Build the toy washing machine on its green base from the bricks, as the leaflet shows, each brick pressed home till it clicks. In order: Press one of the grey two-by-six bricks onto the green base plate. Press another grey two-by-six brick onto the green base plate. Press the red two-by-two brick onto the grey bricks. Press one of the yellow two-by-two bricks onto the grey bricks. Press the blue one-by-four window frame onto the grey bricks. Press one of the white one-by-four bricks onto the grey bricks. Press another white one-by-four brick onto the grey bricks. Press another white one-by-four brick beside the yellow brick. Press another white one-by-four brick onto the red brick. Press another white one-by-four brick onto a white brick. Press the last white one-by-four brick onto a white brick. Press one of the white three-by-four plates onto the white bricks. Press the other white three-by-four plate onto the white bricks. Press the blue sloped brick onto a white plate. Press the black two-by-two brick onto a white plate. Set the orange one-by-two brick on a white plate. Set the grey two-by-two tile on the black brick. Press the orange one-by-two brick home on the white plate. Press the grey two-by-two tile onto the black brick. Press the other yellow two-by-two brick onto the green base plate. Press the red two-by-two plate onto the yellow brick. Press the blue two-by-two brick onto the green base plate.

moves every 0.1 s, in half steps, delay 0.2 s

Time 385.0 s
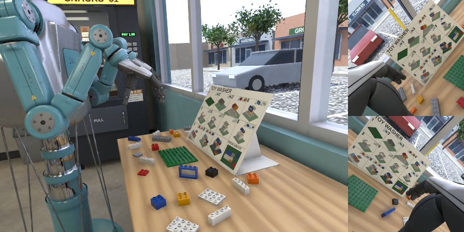C513 R473526425500600500599500513096t515488623i521606624m504606625e409532398 L466524505500600500401500488096t515512623i521394624m504394625e402531522

hold
B500501504
B500504513
B501508527
B501512540
B501515551
B502518560
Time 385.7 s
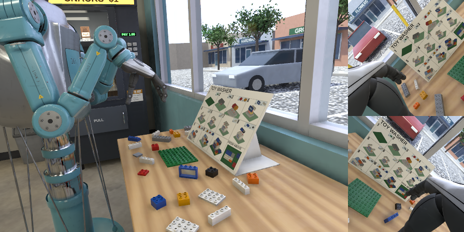C513 R475526433500600500598500518096t515488623i521606624m504606625e412532401 L464523512500600500402500482096t515512623i521394624m504394625e399531525

B502520567
B501522571
B501522573
B501522573
B501521570
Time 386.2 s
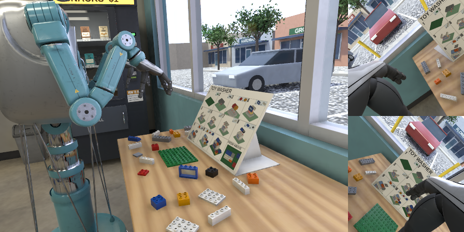C513 R479526475500600500590500544096t515488623i521606624m504606625e427532428 L447524548500600500410500456096t515512623i521394624m504394625e380531543

B501519565
B501517557
B501514547
B501510535
B501506523
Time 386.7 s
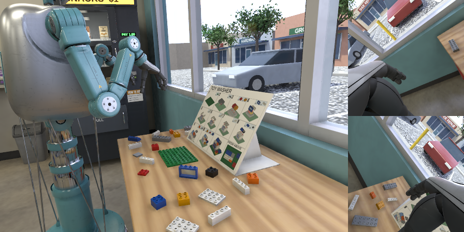C513 R473526508500600500578500563096t515488623i521606624m504606625e433532449 L426524572500600500422500437096t515512623i521394624m504394625e363531551

B501503510
hold
hold
hold
hold
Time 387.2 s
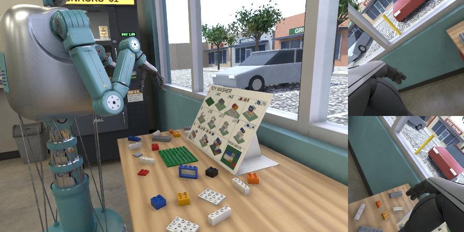C513 R471526516500600500574500567096t515488623i521606624m504606625e434532457 L420524577500600500426500433096t515512623i521394624m504394625e357531554

hold
R500504500 L500504500e499504506
R500518500e504516498 L500518500e499518508
R500534502e508532497 L500534500e504534500
R502546502498500502500e512542497 L500544500e507544489
R504548502e512542501 L502542500e511546487
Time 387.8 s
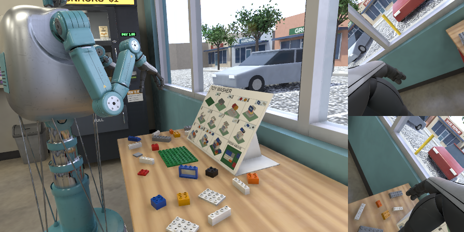C513 R471529516500600500574500567096t515488623i521606624m504606625e435536456 L420526577500600500426500433096t515512623i521394624m504394625e357535554

R504538502e508534501 L500530500e511536491
R500520502 Le507518493
R500504500
hold
hold
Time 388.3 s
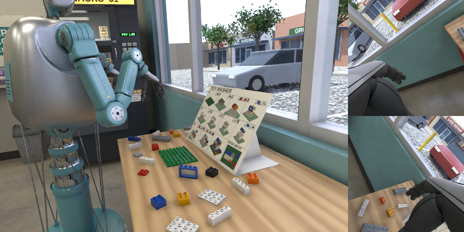C513 R471538516499600499574501567096t515488623i521606624m504606625e436543456 L420534577500600500426500433096t515512623i521394624m504394625e359542552

hold
R502512500498486500500
R502522500500470500500
R506534497500456500500
R508540497500446500500
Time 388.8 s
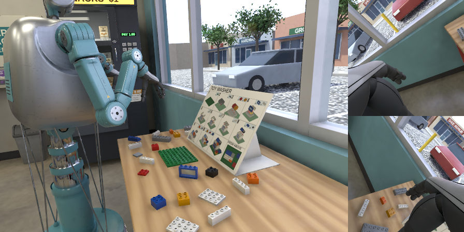C513 R472540516499600499569502572096t515488623i521606624m504606625e436543453 L420534577500600500426500433096t515512623i521394624m504394625e358542552

R508548497500438502500
R507552495502430502500
R509554495502428500500e524482459
R510554497502426500500e532482476
R510554497500426500500e539480488
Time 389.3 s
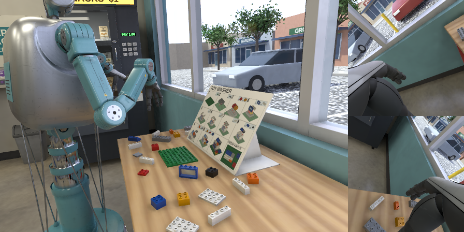C513 R473550516499600498527502596096t515488623i521606624m504606625e439540441 L420534577500600500426500433096t515512623i521394624m504394625e358542552

R510554497500426500500e544480497
R508556497502426502500e545480509
R508554497502426502500e545482521
R509554495500428500500e542484531
R508552497500430500500
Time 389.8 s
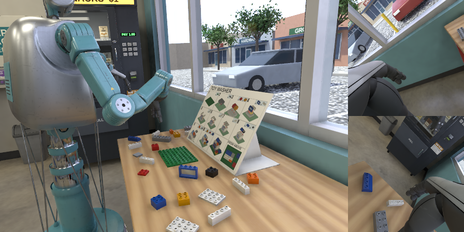C513 R476566515499600499454500589096t515488623i521606624m504606625e452534440 L420534577500600500426500433096t515512623i521394624m504394625e358542552

R508546497500438500500
R506538497500446500500
R504532498500460500500
R502528500500474500500
R502518500500486500500
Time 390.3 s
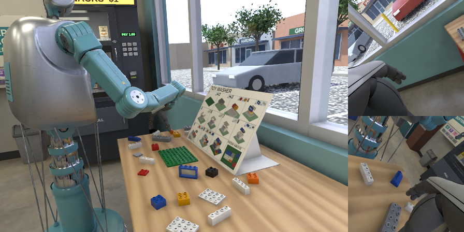C513 R478579514499600499413500549096t515488623i521606624m504606625e460530449 L420534577500600500426500433096t515512623i521394624m504394625e358542552

hold
hold
hold
R500508504502500498500
R501518506
R500524504502500498500
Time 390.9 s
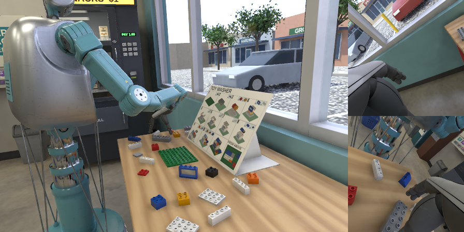C513 R478582514499600499409500541096t515488623i521606624m504606625e461530451 L420534577500600500426500433096t515512623i521394624m504394625e358542552

R500526502
R498526500
R500524500
R500514500
hold
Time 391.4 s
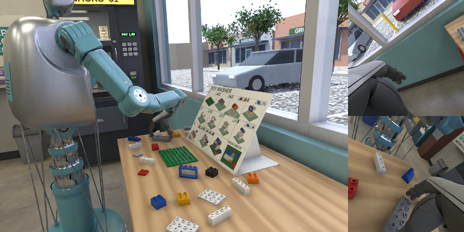C513 R478588515501600500409500541096t515488623i521606624m504606625e460531453 L420534577500600500426500433096t515512623i521394624m504394625e358542552

R500500500
hold
Rt500502501i500498501m500497500
Rt500505501i500495501m500495500
Rt500504501m500495500
Rt500505501i500494501m500495500
Rt500502500i500499500m500495500
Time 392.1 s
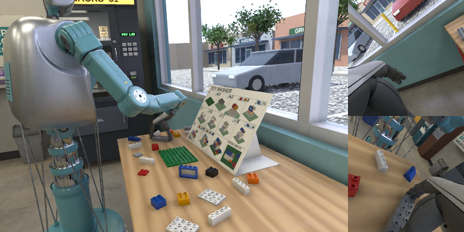C513 R478589515501600500409500541096t515491624i521602625m504602625e460531453 L420534577500600500426500433096t515512623i521394624m504394625e358542552

Rt500503501i500499500m500499500
Rt500513503i500493502m500497501
Rt500524503i500485502m500494500
R500496500t501531503i499481503m500491501
R500470500i499481502m500490500
R501446494500504500500t501529502
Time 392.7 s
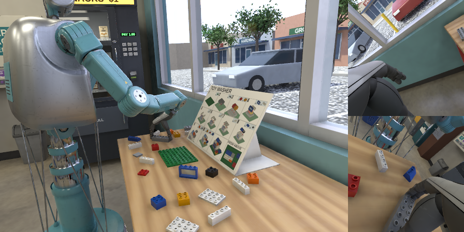C513 R478589515501600500409501541091t515494625i521600625m504600625e460531453 L420534577500600500426500433096t515512623i521394624m504394625e358542552

R509446469500516500500
R515460442500528502500
R519478421500534502500
R522490413500536500500
R524498411500538500500e469490419
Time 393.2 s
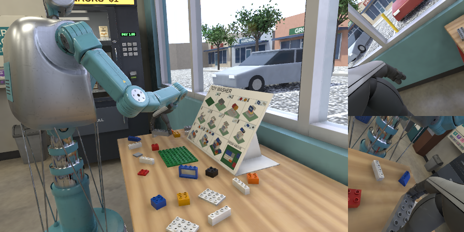C513 R481578506501600501416500554090t515494625i521600625m504600625e459529439 L420534577500600500426500433096t515512623i521394624m504394625e358542552

R524500411500538500500e463488426
R524502411500538500500e464486430
R524502411500538500500e462482436
R524504411500536500500e461484444
R524506411500536500500
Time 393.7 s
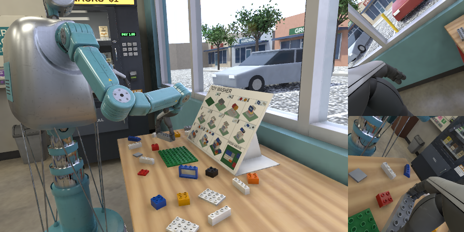C513 R487578482501600501439500580090t516494625i521600625m504600625e449526418 L420534577500600500426500433096t515512623i521394624m504394625e358542552

R524514413498536500500
R521520421498534500500t499528502
R514530446500524500500
R507538473500512500500
R503526492
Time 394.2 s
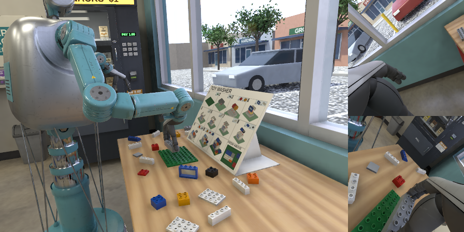C513 R493580461500600500466500594090t515494625i521600625m504600625e441523410 L420534577500600500426500433096t515512623i521394624m504394625e358542552

R500510498
hold
hold
R502502500498502498500
R504504500496504496500
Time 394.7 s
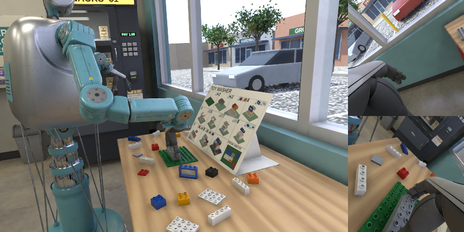C513 R493586458500600501471500596090t514494625i521600625m504600625e440524410 L420534577500600500426500433096t515512623i521394624m504394625e358542552

R504504500
R502504500t501528502i500481503
R500506500
R500506500
hold
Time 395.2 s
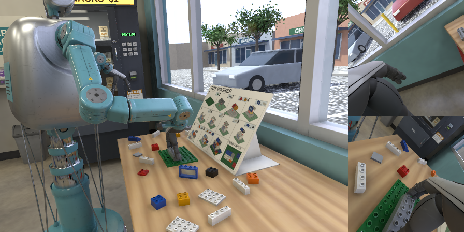C513 R494587458502600499473502596091t514495625i521600625m504600625e440524410 L420534577500600500426500433096t515512623i521394624m504394625e358542552

hold
R498502498
hold
R498502498
R498502498t502527502i499480502
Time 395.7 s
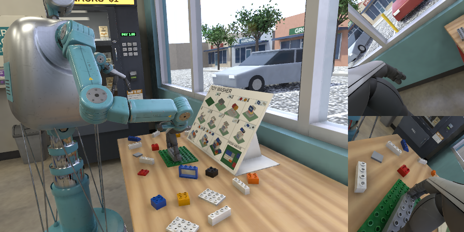C513 R494587457502600499473502596091t514494625i521600626m504600625e439524410 L420534577500600500426500433096t515512623i521394624m504394625e358542552

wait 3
R500506498
R500508498
hold
R500508498
hold
hold
R500504498t501514503i500491502m500495501
R500500498t500501500i500500501m500500501
Rt500499500i500501500m500501500
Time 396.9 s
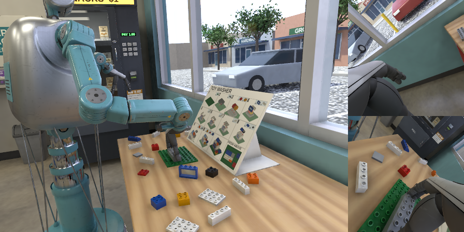C513 R494587457502600499473502596091t515494625i521600625m504600625e439524410 L420534577500600500426500433096t515512623i521394624m504394625e358542552

Rt500499500i500501500m500501500
R500500500t500498500m500502500
Rt500499500i500502500m500503500
Rt501498499i500505498m500505499
Rt501498499i500505498
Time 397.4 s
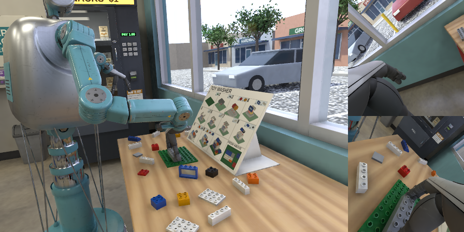C513 R494587457502600499473502596096t514490624i521602625m504603626e439524410 L420534577500600500426500433096t515512623i521394624m504394625e358542552

Ri500503499m500502500
hold
hold
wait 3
R500474500
R500454500
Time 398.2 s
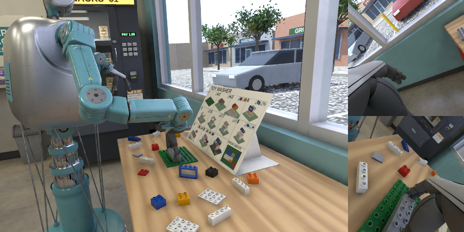C513 R494587457502600499473502596096t515488623i521606624m504606625e439524410 L420534577500600500426500433096t515512623i521394624m504394625e358542552

R498464500
R498488500
R500498500500498502500
hold
hold
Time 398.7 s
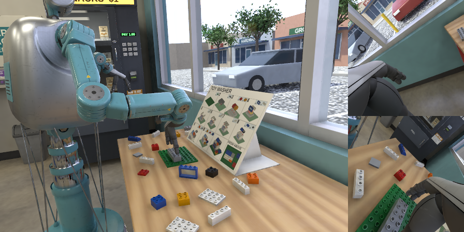C513 R494580457502600498473502596096t515488623i521606624m504606625e439522408 L420534577500600500426500433096t515512623i521394624m504394625e358542552

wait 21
Rt500510502i500492502m500497500
Rt500515502i500487502m500491500
Rt500517501i500485501m500488500
Rt500513500i500489500m500488500
Rt500511500i500491499m500488500
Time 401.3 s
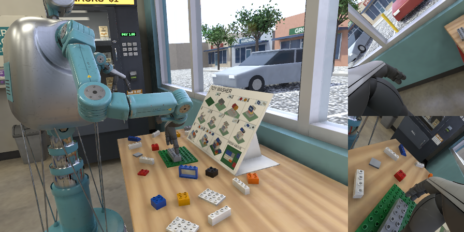C513 R494580457501600499472502596085t515498624i521596626m504601625e440522408 L420534577500600500426500433096t515512623i521394624m504394625e358542552

Ri500489500m500488500
Rt500507500i500495500m500488500
Ri500495500m500495500
Ri500497500m500495500
Rt500506500i500495500m500499500
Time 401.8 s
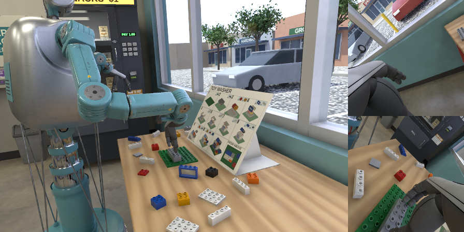C513 R494580457501600499472502596056t515512624i521582626m504584625e440522408 L420534577500600500426500433096t515512623i521394624m504394625e358542552

Rt500501500i500498500m500498500
Rt500506500i500496500m500497500
R500502500t500498500i500501500m500499500
R500506502
R498510502502500502500
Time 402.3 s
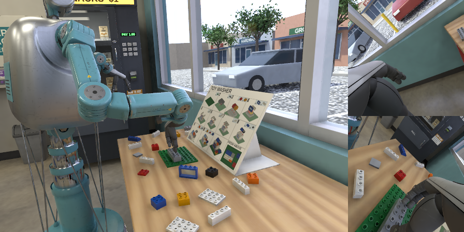C513 R494580457501600499472502596045t515518624i521577626m504579625e440522408 L420534577500600500426500433096t515512623i521394624m504394625e358542552

R498514500
R500516500
R500516500498500500500
R500522500496500498500
R502526498
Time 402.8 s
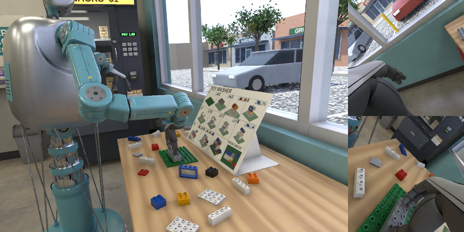C513 R493583458500600500472500596049t515515624i521579625m504579625e440523409 L420534577500600500426500433096t515512623i521394624m504394625e358542552

R500532496494502499500
R500532496
R500532496496500500500i499501501
R501532492506500503500
R501530492513502505500
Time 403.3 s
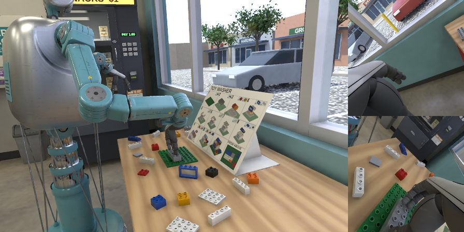C513 R494584458500600500471500596050t515514624i522578624m504578625e440523410 L419534577500600500426500433096t515512623i521394624m504394625e358542552

R499530494508502501500i499502501m500501500
R500526498
R496524500494500499500t499500501
R496520500490500499500
R498516498i499502501
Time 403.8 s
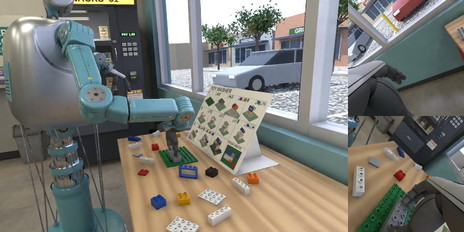C513 R494584458499600506472494596050t516514624i521579625m504579625e440524410 L420534577500600500426500433096t515512623i521394624m504394625e358542552

R498512498t499501500
R498508498t500501500
R498504498i500503501
R500502498
R500496500496500498500
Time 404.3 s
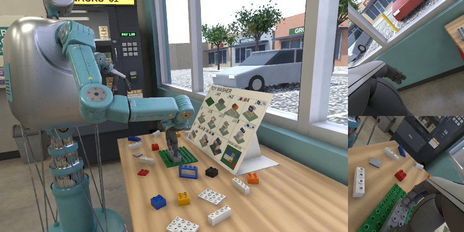C513 R494584457499600504472496596050t515514625i520579626m504579625e440524410 L420534577500600500426500433096t515512623i521394624m504394625e358542552

R498484500494500497500
R498476502494500497500i501500499
R500484500i501499499
hold
Ri500499500
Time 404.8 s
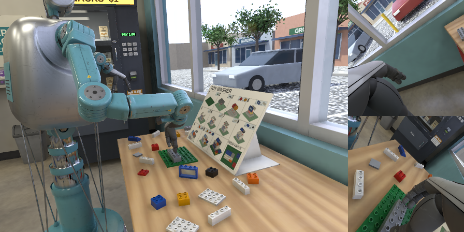C513 R493580457501600500472500596050t515514625i521581626m504579625e440522408 L420534577500600500426500433096t515512623i521394624m504394625e359542552

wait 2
R504506502
R506512503
R504516502
R502516500
R500518500498500500500
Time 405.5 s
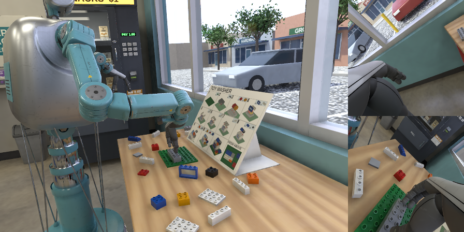C513 R494581458501600500472500596050t515515625i521579626m504579625e440522409 L420534577500600500426500433096t515512623i521394624m504394625e358542552

R500520502496500498500
R500522500
R498528498496500500500
R498528498t500499499i500504500
R498528496498500500500m500504502
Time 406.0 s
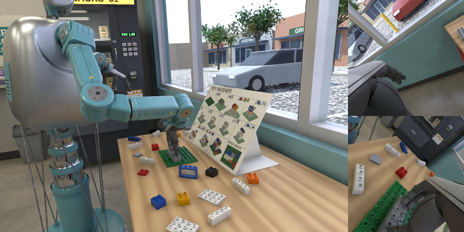C513 R495584458501600499472501596047t515515625i521576625m504577624e441523410 L420534577500600500426500433096t515512623i521394624m504394625e358542552

R497526494506502503500m500505502
R497526494515502506500t499499500i500506501
R498526496511500505500m500505502
R496526498
R496522500498500500500i500504500m500501500
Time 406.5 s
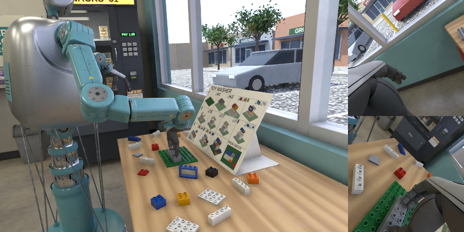C513 R495584458500600505472495596049t516515623i521579625m504579625e441524410 L419534577500600500426500433096t515512623i521394624m504394625e358542552

R494518501494500501500t498497501
R494514501t498497502
R494508501498498502500t497496502
R494504499
R496500498
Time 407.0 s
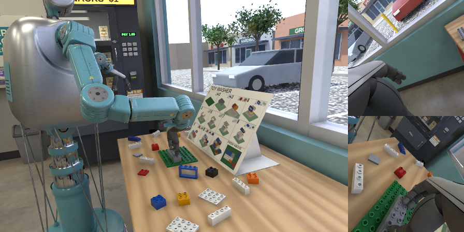C513 R495584458500600502473498596048t516516624i521579625m504580625e441523410 L420534577500600500426500433096t515512623i521394624m504394625e358542552

R498498498t498495500
R498492500t498495500i501503501
R498482500498500500500m500499500
R498476500496500498500t499497499i501500500
R500484500t501501499i500497499
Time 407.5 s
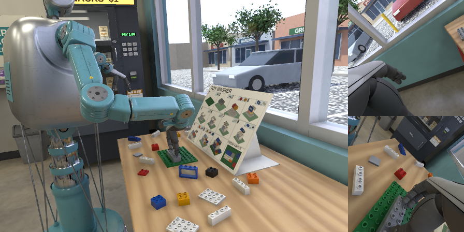C513 R495583458500600502472498596052t514514625i521582625m504581626e441523409 L420534577500600500426500433096t515512623i521394624m504394625e358542552

Rt501503499
hold
hold
R501490522500510500500t501496500i500504500m500503499
R501484548500522500500t501490500i500509500m500509499
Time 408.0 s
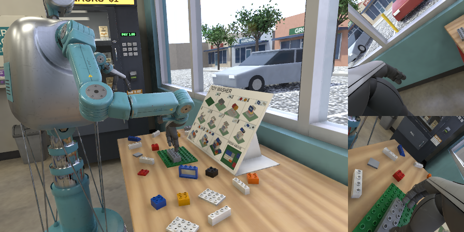C513 R494580458500600500472500596051t514514624i521580625m504580626e441522408 L420534577500600500426500433096t515512623i521394624m504394625e358542552

R502488574500536500500t501485500i500514500m500514499
R504496592500546500500t500482500i500516500m500517500e484536536
R504500604500550500500t500482499i500515500m500518500e483544548
R503500610502552500500e483546558
R503502612502554498500i500507499e482548571
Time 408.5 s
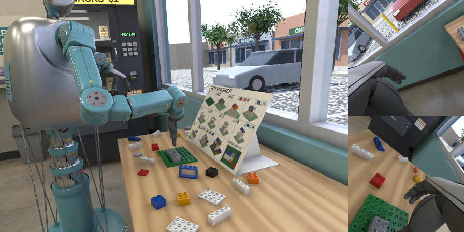C513 R495578478500600499505501600090t515494624i522599625m504599625e438529415 L420534577500600500426500433096t515512623i521394624m504394625e358542552

R505502610502554498500m500503500e481550583
R512502609502554500500e485548598
R520502608502554500500
R532504605500554498500
R540504602500554498500e509514616
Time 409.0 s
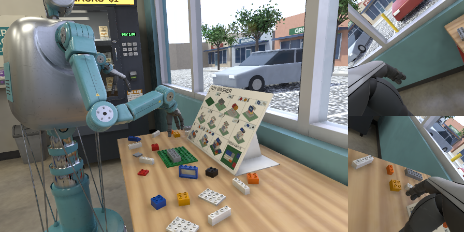C513 R498578507500600500552500585096t515488623i522606624m504607625e434541439 L420534577500600500426500433096t515512623i521394624m504394625e359542552

R548504599500554500500e531498599
R553504597500554500500e550484589
R555504594500554498500e558472588
R555506594500554498500e561462592
R552508589500552498500e563450591
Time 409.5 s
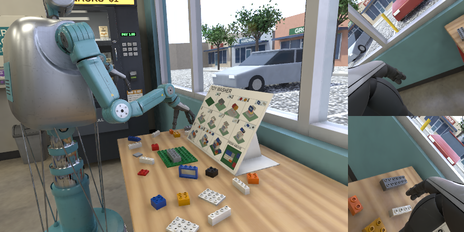C513 R511579534500600500587500550096t515488623i522606624m504607625e444540466 L420534577500600500426500433096t515512623i521394624m504394625e358542552

R547510579500546500500e559440590
R537516556500534500500e542444572
R524522533500522500500e522458554
R512518513
R504508504500504500500
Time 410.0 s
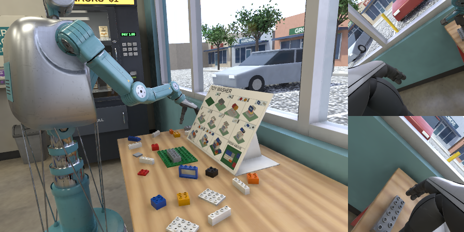C513 R521582552500600499599500516096t515488623i522606624m504607625e456526488 L420534577500600500426500433096t515512623i521394624m504394625e358542552

hold
hold
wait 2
R500502498
hold
R500500498
